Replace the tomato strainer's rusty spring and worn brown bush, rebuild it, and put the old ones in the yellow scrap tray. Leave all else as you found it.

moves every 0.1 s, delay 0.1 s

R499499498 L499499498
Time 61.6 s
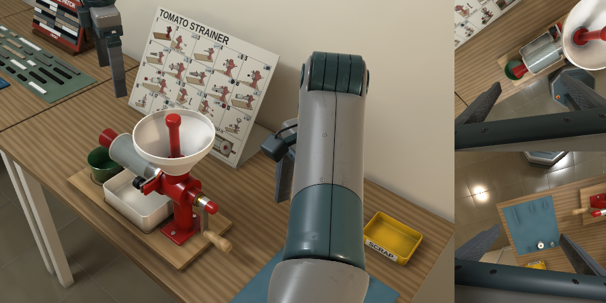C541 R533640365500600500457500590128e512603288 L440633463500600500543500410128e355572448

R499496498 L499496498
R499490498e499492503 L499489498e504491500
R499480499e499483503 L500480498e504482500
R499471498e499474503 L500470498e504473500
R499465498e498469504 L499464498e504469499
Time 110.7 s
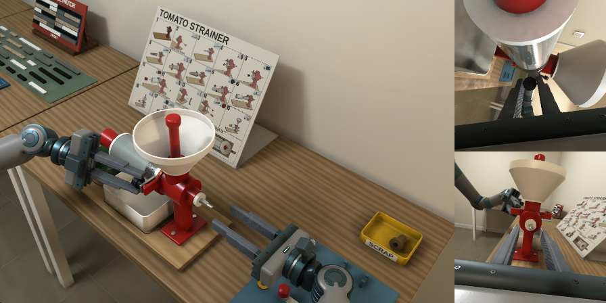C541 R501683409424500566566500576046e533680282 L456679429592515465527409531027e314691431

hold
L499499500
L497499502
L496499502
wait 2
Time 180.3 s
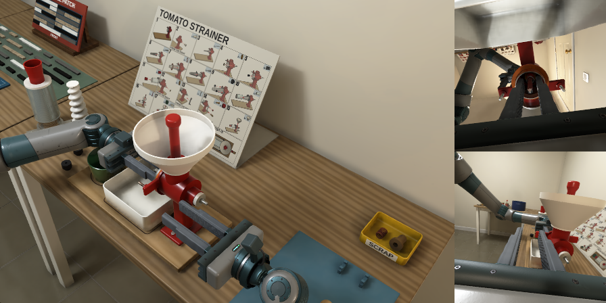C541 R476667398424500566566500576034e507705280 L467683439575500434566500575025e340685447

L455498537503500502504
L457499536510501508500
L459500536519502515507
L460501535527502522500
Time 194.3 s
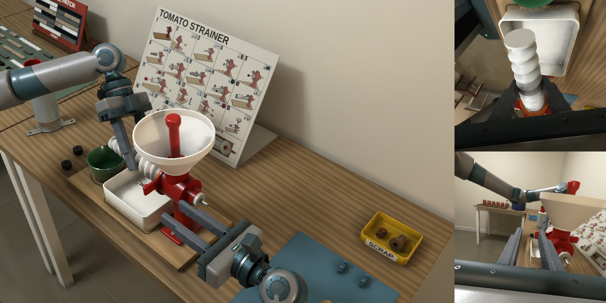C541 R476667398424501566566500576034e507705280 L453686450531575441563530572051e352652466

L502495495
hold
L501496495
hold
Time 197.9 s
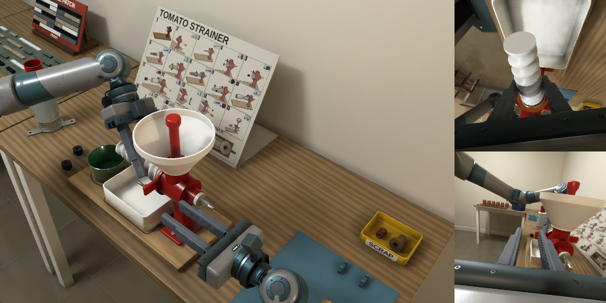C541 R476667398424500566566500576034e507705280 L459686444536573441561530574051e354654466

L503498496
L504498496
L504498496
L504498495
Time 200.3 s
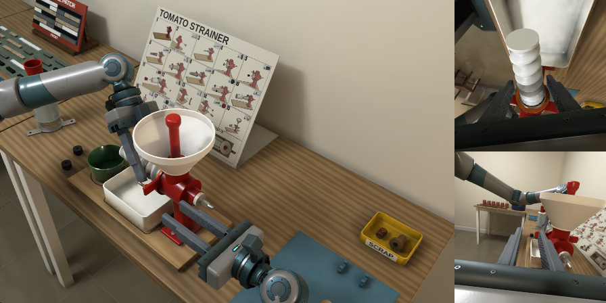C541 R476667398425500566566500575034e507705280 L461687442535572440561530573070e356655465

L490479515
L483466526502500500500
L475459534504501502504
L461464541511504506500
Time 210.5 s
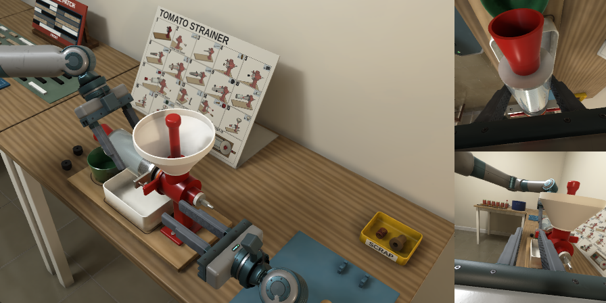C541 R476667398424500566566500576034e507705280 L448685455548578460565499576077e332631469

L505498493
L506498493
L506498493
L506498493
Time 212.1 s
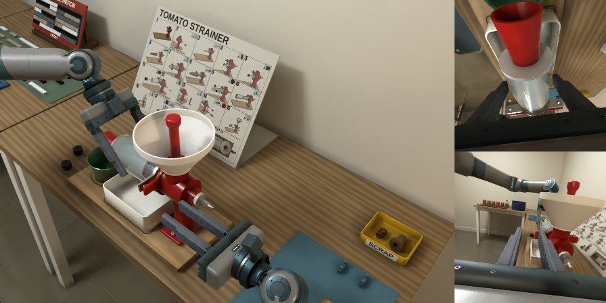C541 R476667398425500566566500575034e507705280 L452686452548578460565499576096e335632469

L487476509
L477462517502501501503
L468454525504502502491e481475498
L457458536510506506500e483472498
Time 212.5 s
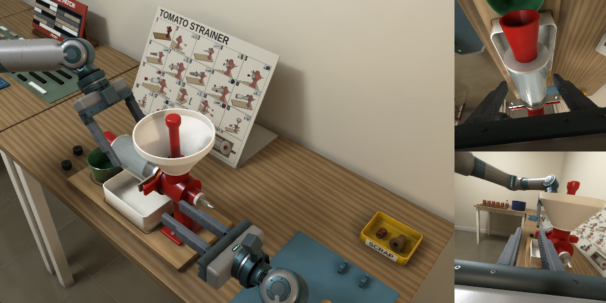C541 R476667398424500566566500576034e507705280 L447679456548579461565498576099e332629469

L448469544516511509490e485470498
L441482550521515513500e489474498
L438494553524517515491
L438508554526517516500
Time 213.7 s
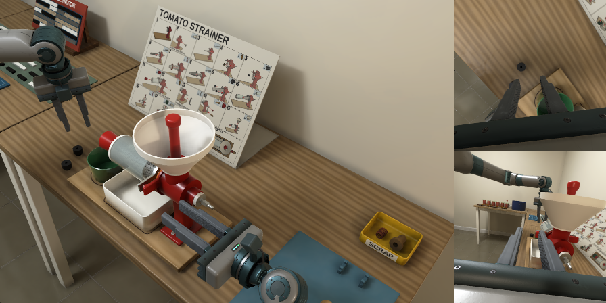C541 R476667398424501566566500576034e507705280 L399695498501598518595494529039e316621465

L485545509518512510500
L492527504511508506500
hold
hold
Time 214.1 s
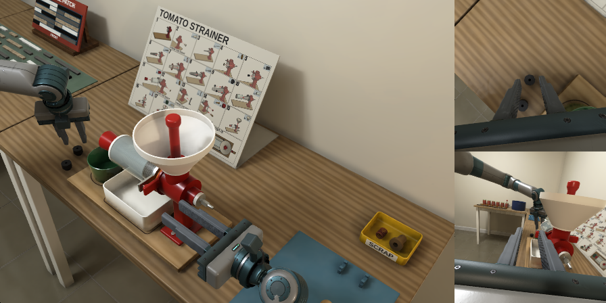C541 R476667398424501566566500576034e508706280 L394709501494593536599500517039e316626465

hold
hold
L500499499
L499500499
L499507501
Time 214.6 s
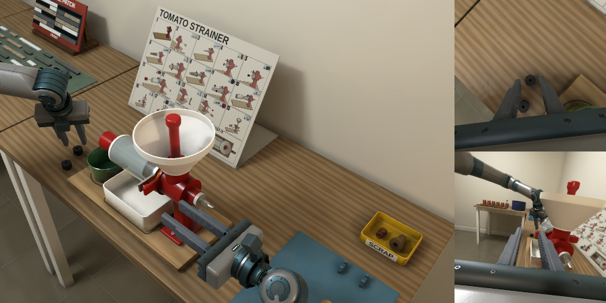C541 R476667398424500566566500576034e508706280 L394710501494593537599500516039e316627465

L498516502
L499523503
L499526504
L499523503501500500500
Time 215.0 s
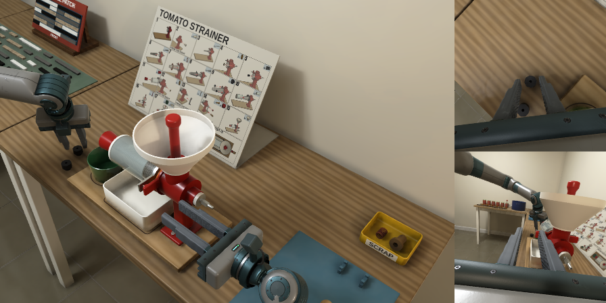C541 R476667398424500566566500576034e508706280 L394715502494593537599500516039e317629465

L499518502
hold
hold
hold
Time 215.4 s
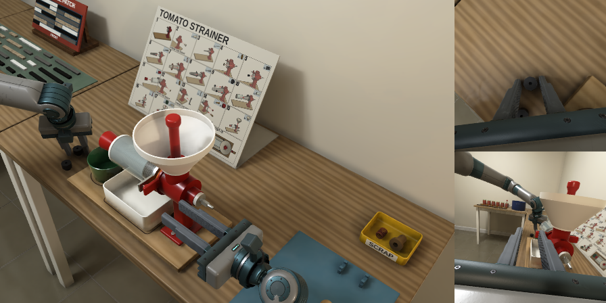C541 R476667398424501566566500576034e508706280 L394720503494593537599500516039e318631465

hold
L500499499500500500461
hold
hold
hold
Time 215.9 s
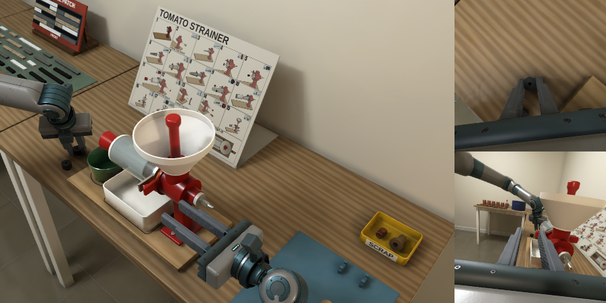C541 R476667398424500566566500576034e508706280 L394721503494593537599500516025e318632465

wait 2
L500485499
L502469498498499500500
L508451496492493500500e509481505
L516441492483486501500e527477511
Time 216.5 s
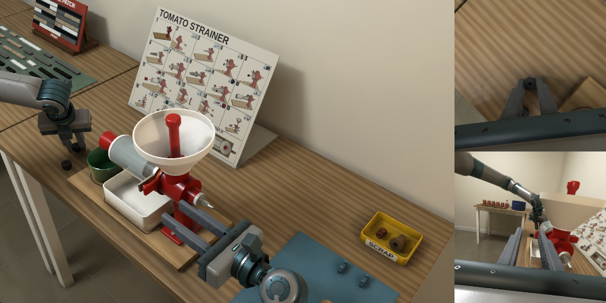C541 R476667398424500566566500576034e508706280 L394716503494593536599500516025e317631465

L526436488473478502500e545474516
L534434483466473503500
L541434479462470503500
L546435475460469502500
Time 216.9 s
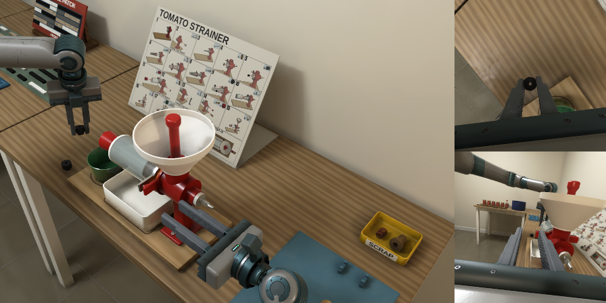C541 R476667398425500566566500575034e507705280 L401697500487599508592509537025e327623468

L552443469460469502500
L558453463460469502500e576494506
L564464458460469502500e574498502
L569471456460469503500
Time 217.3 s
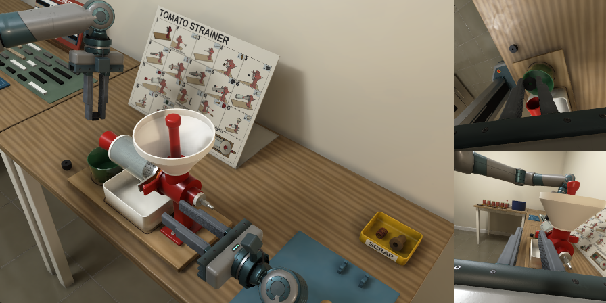C541 R476667398425500566566500575034e507705280 L417680491490591461575533557025e349619472

L572475455461468502500
L574478455461468502500
L572484455460468502500
L569492455460468502500
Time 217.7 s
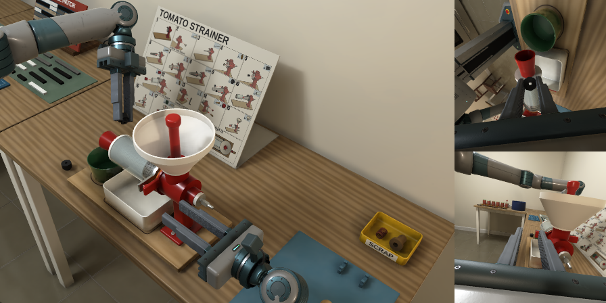C541 R476667398425500566566500575034e508706280 L440673477508567426553560560025e369623471

L564506456460468502500
L559517459461469502500
L551521462466473502500
L543520467473478502500e492559485
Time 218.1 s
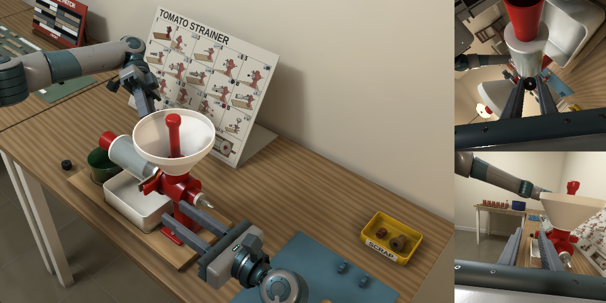C541 R476667398424500566566500576034e508705280 L461675464534532411534584543025e374639468

L533513473484486501500e496543487
L526507478492492500500
L519502483
L514500486
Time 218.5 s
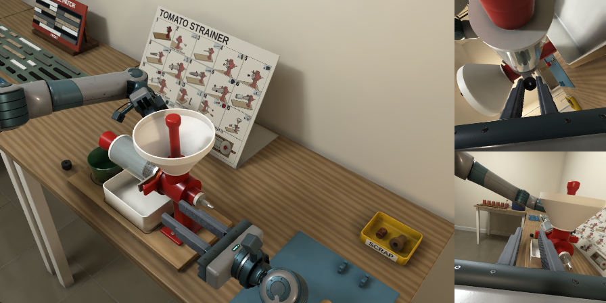C541 R476667398424500566566500576034e507705280 L471679456547516413527591531025e372654465

hold
hold
hold
L500499498
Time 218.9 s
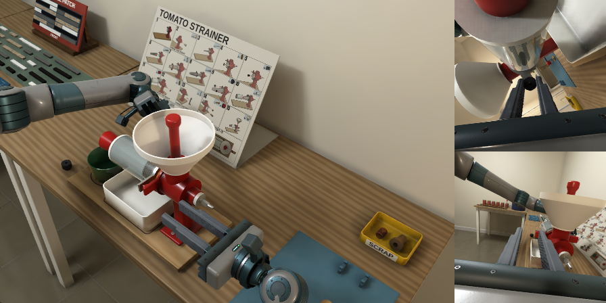C541 R476667398424500566566500576034e507705280 L474679453548516414527591531025e372655464

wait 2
L502499497
L505499495
L506499494
L506499494501500499500
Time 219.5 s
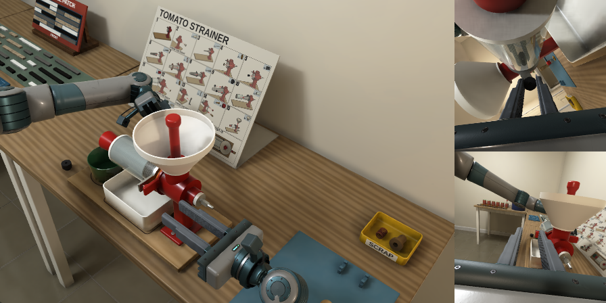C541 R476667398424500566566500576034e507705280 L475679452548516413527591531025e373655464

L503499496506500495500
L502499497512500489500
L502500497517500485500
L502500497520500483500
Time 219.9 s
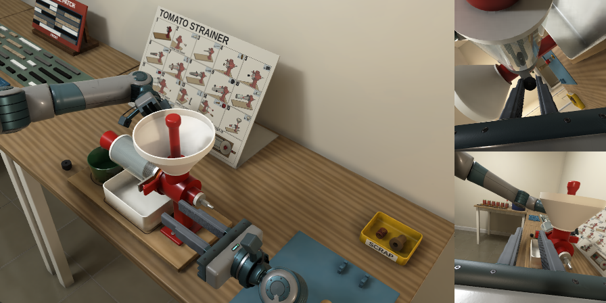C541 R476667398424501566566500576034e507705280 L476679452548519415533587537025e372655464

L502500497520500482500
L501499497520500483500
L501499498514500487500e488497502
L500499499508500492514
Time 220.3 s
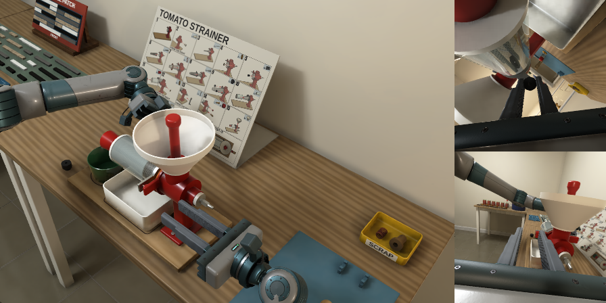C541 R476667398424501566566500576034e507705280 L476679452553527419547570554025e367655465

L499499499504500497504
hold
hold
L499497501499500501500
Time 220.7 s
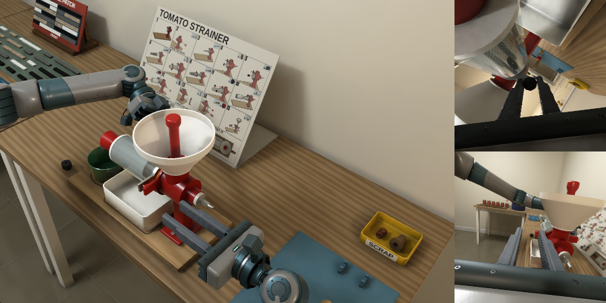C541 R476667398425500566566500575034e507705280 L476679452554529421550565557029e365654465

L503488505492500507500
L508481509484500513500
L512488512479500518500
L510502509477500520500
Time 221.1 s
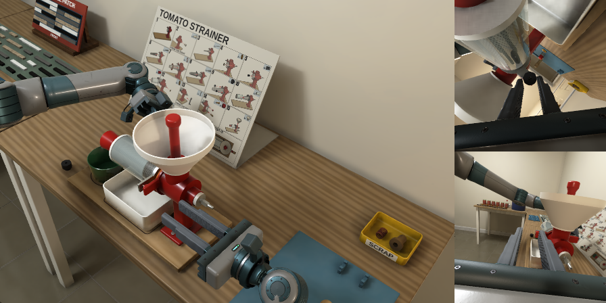C541 R476667398425500566566500575034e507705280 L477677454552525418544574551029e368653465

L496517493483500516500
L481524477
L476516473496500504500
L482504480
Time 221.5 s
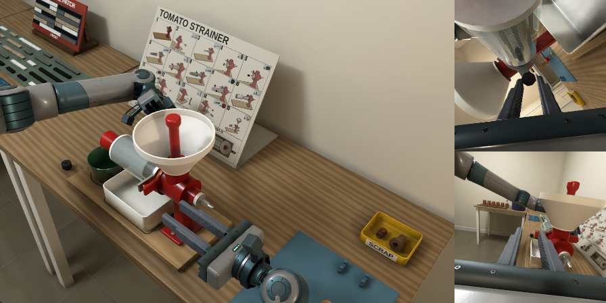C541 R476667398424500566566500576034e507705280 L476679452548517414532588536030e375655463

L501488502
L517477520
L522483524
L515495516
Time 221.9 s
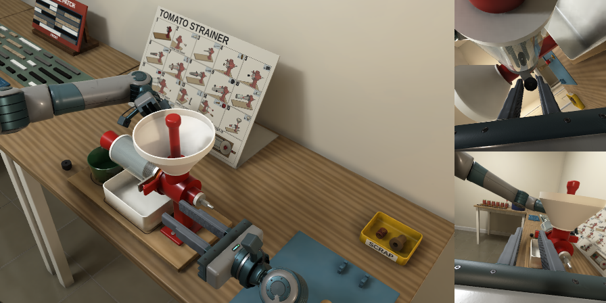C541 R476667398425500566566500575034e507705280 L477678453548518414530588535030e372656464

L497512494e502504498
L481522478
L476514474
L482504481
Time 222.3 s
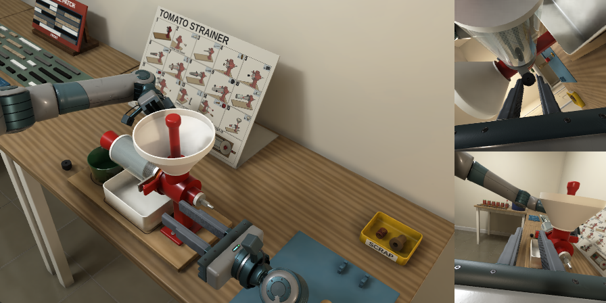C541 R476667398424500566566500576034e507705280 L477679452548517414531588535030e375655463

L501487502
L517477519
L522483523
L515496515
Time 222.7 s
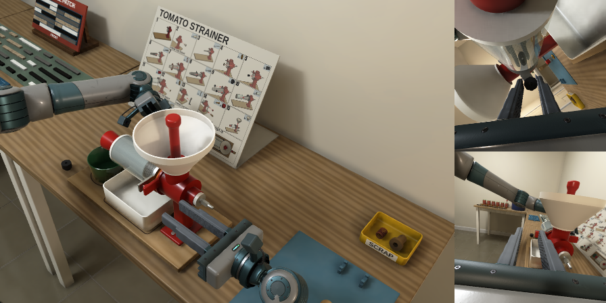C541 R476667398425500566566500575034e507705280 L477678453548518414530588536030e371655464

L497513494
L481522477
L476514474e463513502
L482504481e472504503
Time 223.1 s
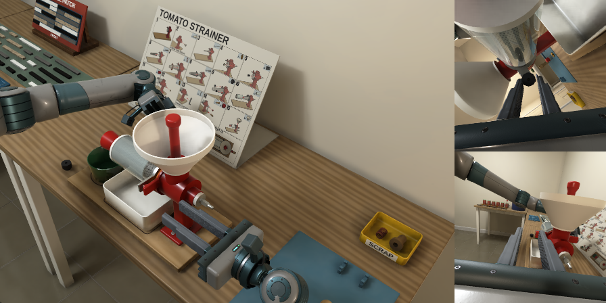C541 R476667398424500566566500576034e507705280 L477679452548517414531588535030e375655463

L501488503
L517477520
L522482523
L515495515
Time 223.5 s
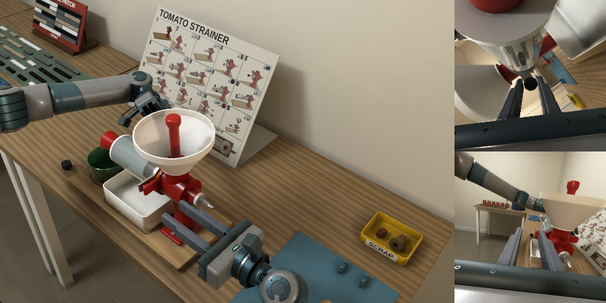C541 R476667398425500566566500575034e507705280 L477678453548518414531588535029e372655464

L497512495
L481523478
L476514474
L480506480
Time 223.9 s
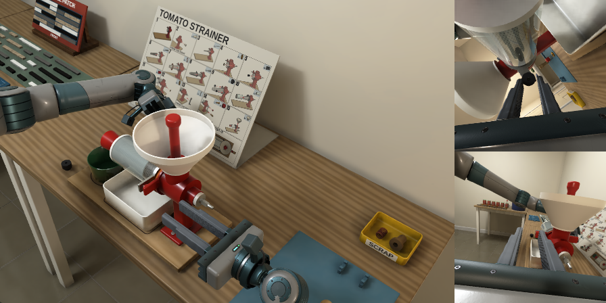C541 R476667398424500566566500576034e507705280 L477679452548517414531588535030e375655463

L495496495
L506492507
L509492509
hold
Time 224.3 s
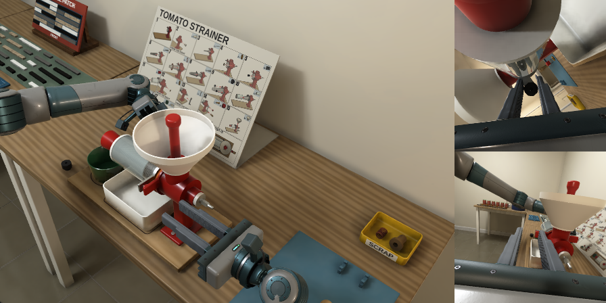C541 R476667398424500566566500576034e507705280 L475680450548518414531588535029e369657464

hold
hold
hold
L500499499
L501497500
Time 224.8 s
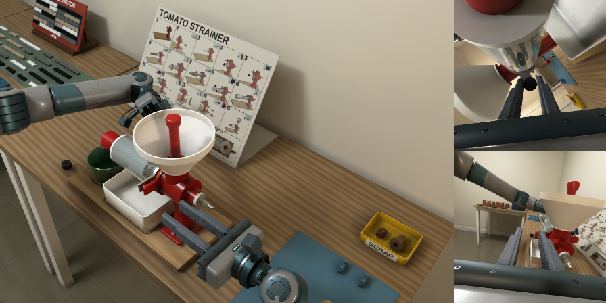C541 R476667398424500566566500576034e507705280 L476679452548518414531588535029e372656463

L506490506
L511483512e523485501
L513489513
L509500509
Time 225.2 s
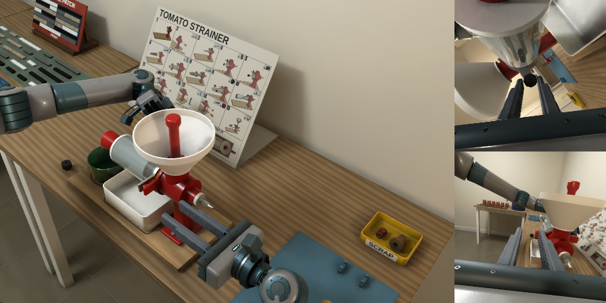C541 R476667398424500566566500576034e507705280 L477678453548518414531588536029e375654464

L494516492
L480523477
L476514473
L481504480
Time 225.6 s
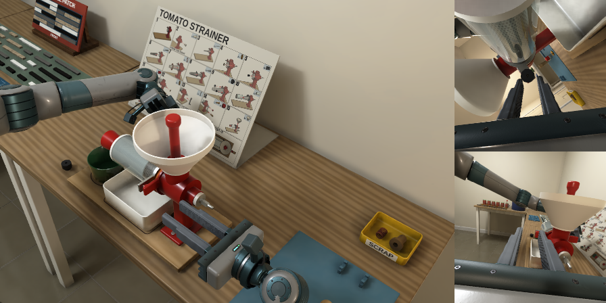C541 R476667398424500566566500576034e507705280 L478678453548517414532588535030e376655463

L500487502
L517477520
L522482524
L515495515
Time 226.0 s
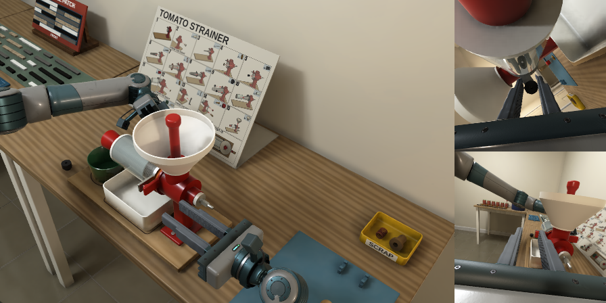C541 R476667398425500566566500575034e507705280 L476679451548518414530588536030e372655464

L497513494
L481522477e473515500
L476514474
L482503481
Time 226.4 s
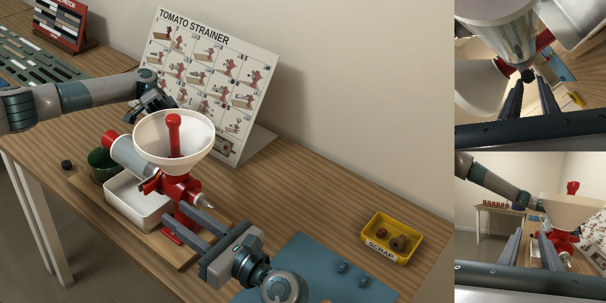C541 R476667398424500566566500576034e507705280 L478679453548517414531588535030e375655463

L501487502
L517477520
L522482524
L515496516
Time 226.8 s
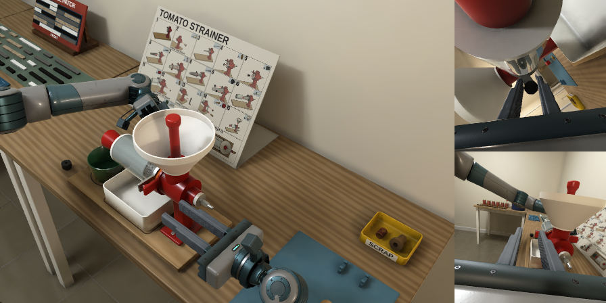C541 R476667398425500566566500575034e507705280 L476679451548518414530588536030e372655464

L497514495
L481525478
L476514473
L481502479e469503504
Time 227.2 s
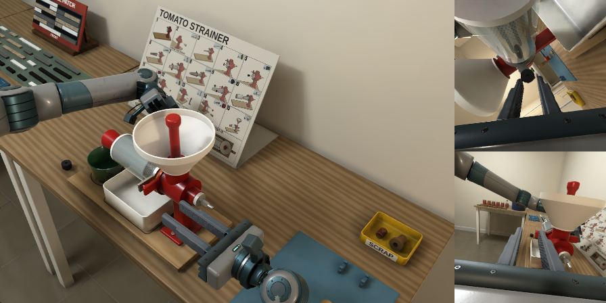C541 R476667398424500566566500576034e507705280 L478678453548517414532588535030e376655463

L500484501
L517474519
L522482524
L516497517
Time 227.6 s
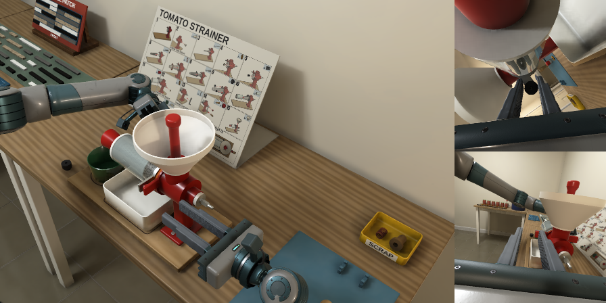C541 R476667398425500566566500575034e507705280 L476679451548518414530589535030e371655464

L498515496
L482525478
L476513473499500501500
L479503478498500504500
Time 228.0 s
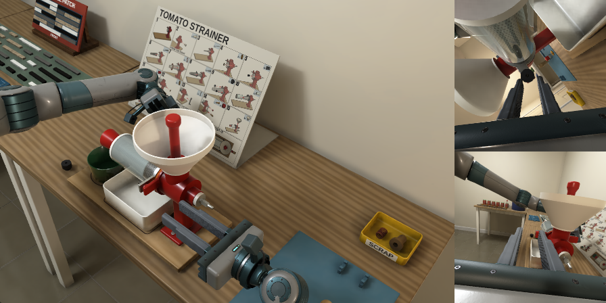C541 R476667398424500566566500576034e507705280 L478678453548517414532588535030e376655463

L494495494497500504500
L506492507496500504500
L509494510
hold
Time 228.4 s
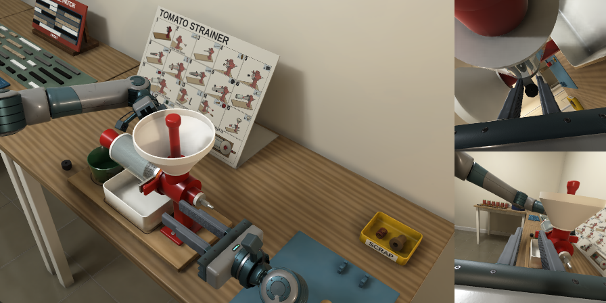C541 R476667398424500566566500576034e507705280 L475680449548516414528590532029e370657463

L502498502
hold
hold
L500499499500500500471
